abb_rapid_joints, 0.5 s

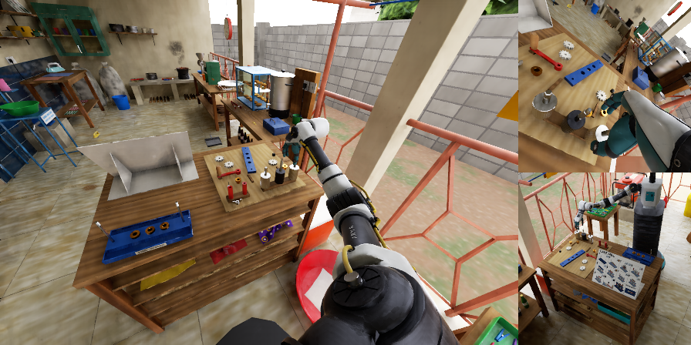R joints 38 56 72 48 -76 -1, 513 -637 977, 1 0 -100, 96 -28 1, 62, tips 15 8 124, 24 85 125, 6 85 126, -10 40 66, -22 39 60. Torso joints 320. Base. Head -40 36. Camera 85 -62 1432, 59 -52 -62, -64 -76 3
MoveAbsJ [37.9,55.9,71.6,48.0,-75.7,-0.5], vmax, fine, tool0;
g_MoveTo 62.2;
Set_thumb [14.9,8.2,124.2];
Set_index [24.0,85.4,125.4];
Set_middle [6.3,85.4,125.6];
Set_ring [-9.8,40.3,66.0];
Set_little [-21.6,39.3,59.6];
Set_torso [319.5];
Set_base [0.0,0.0,0.0];
Set_head [-40.1,35.5];

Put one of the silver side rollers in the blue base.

MoveAbsJ [51.2,53.2,52.5,45.3,-74.3,-16.3], vmax, fine, tool0;
Set_index [23.9,85.1,125.4];
Set_middle [6.2,85.5,125.6];
Set_ring [-9.8,40.3,66.1];
Set_little [-21.2,39.3,59.2];
